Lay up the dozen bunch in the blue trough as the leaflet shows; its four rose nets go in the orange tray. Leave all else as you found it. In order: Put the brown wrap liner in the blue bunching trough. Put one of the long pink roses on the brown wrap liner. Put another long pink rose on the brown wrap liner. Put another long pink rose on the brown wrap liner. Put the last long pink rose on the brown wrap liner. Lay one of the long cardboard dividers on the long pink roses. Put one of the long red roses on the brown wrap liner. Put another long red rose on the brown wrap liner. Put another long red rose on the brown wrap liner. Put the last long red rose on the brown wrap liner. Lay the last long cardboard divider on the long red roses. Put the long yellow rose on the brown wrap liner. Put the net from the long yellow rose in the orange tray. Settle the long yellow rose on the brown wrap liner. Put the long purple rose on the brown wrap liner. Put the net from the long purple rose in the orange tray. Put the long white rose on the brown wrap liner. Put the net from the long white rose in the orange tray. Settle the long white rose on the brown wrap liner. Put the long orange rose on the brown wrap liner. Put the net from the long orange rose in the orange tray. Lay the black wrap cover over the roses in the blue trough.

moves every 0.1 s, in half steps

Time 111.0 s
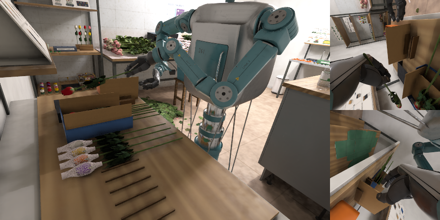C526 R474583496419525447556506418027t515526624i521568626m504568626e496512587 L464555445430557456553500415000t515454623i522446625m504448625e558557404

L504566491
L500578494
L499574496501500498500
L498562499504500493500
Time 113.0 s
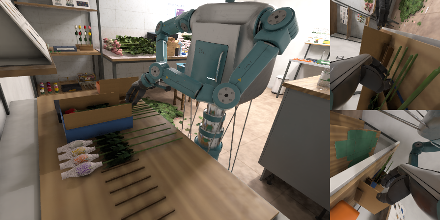C526 R474583496419525447556507418027t515526624i521568626m504568626e496512587 L466589443459588474553500415016t515469624i521437625m504438625e559557402

R475506482498502499500t500502500i500496500m500497500 L501464502
R465508476i500497500m500499500 L500452500
R460508475t501507499i500494499m500497499 L500452500
R468508480t500504500i500495500m500495500 L499462498
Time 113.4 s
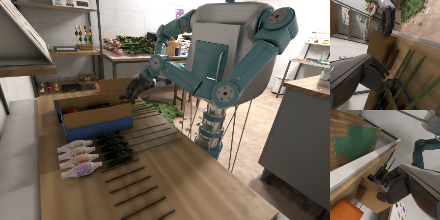C526 R467584491419525447555505417022t515528624i521565626m504567625e498518586 L466580443459587474553500415017t515469624i521437625m504438625e557555401

R478506487t500503500i500494500 L498476499
R490504494t500502500i500495500m500495500 L498488501
R497502497t500503501i500494500m500495500
R499502498t500503500i500494500m500495500
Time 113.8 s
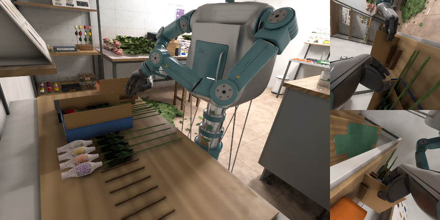C526 R464585489419525447555505417012t515532624i521558626m504560625e499520586 L466576443459588474553500415017t515469624i521437625m504438625e556554401

Rt500504500i500494500m500495500
Rt500505500i500494500m500495500
Rm500495500
Rt500505500m500495500
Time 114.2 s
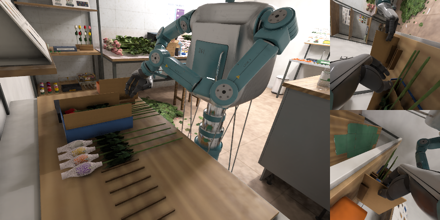C526 R464586489419525447555505417002t515536625i521552626m504554626e499521586 L466576443459588474553500415017t515469624i521437625m504438625e556554401

Rt500505498i499494498m500499499
R498496499t501511496i499490496m500498498 L503500497m500499500
R490480494t502518493i498486494m500496497 L509502481503500495500
R480460489t502519493i498486494 L518504460506500490500t500501500i500499500
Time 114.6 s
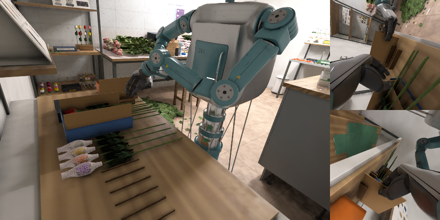C526 R464585489419525447555505417000t515538624i521551626m504552625e498520586 L467576443459588474553500415017t515469624i521437625m504437625e556554400

R471436483t502519493i499485494m500495498 L529506437507500488500
R467420478 L537508422509498485500m500499500
R467410467495500495500 L542510417512498482500
R470410456489502490500i494490495m501493496 L542510415511498480500t500501500i500499500
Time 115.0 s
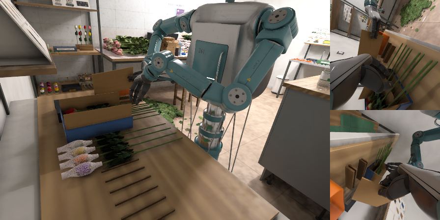C526 R458571485419526447556505417000t515537625i526547625m504553625e491508585 L474578429468593480554500416019t515470624i521436625m504436625e563554390

R476418446483506482500 L539508413511500480500
R480426441477508477500 L539506413511500480500t500501500i500499500m500499500
R486428440474508474500t504520492 L540510415509498481500t500501500
R488430439474506474500 L538516418508498483500
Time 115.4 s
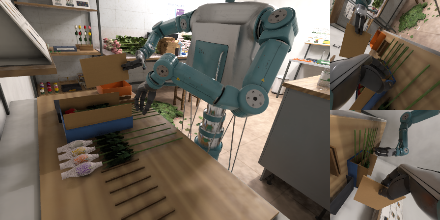C526 R452552472421531447550483415000t515538624i522549625m504552625e491513583 L484580409483598489554500416021t515471624i521435625m504435625e570552380

R488440439474508474500 L532526432507500488500
R488450439474508472500 L524534450504500493500
R490462439474508472500i497486494 L515530469
R492472440474508474500 L508524483
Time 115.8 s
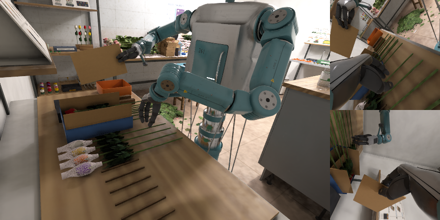C526 R450541458425537445539458418000t515539624i520551626m504552625e485521576 L490586398489599492555500416021t515471624i521435625m504435625e575551376

R495484441474508474500 L502514493
R495490443474508472500
R495496443476508471500m500496498 L500500500
R497500443476508473500
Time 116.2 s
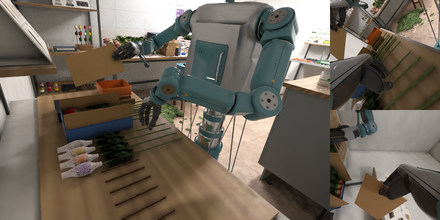C526 R450539446430542442523437426000t514539624i517551625m504551624e483535564 L491588397489599492555499416021t515471624i521435625m504435625e576551376

R497502443474508474500
R496502445474508474500
R496504447474508474500
R498504447474508474500e523554432
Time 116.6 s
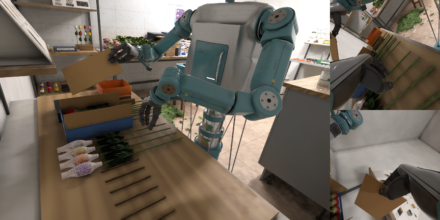C526 R449540434435545438505422438000t514539624i517551626m504551624e486549550 L491588397489599492555499416021t515471624i521435625m504435625e576551376

R496502447476510473500e525548429
R496502447477508475500e529546428
R496502453480506478500
R499502463483506482500
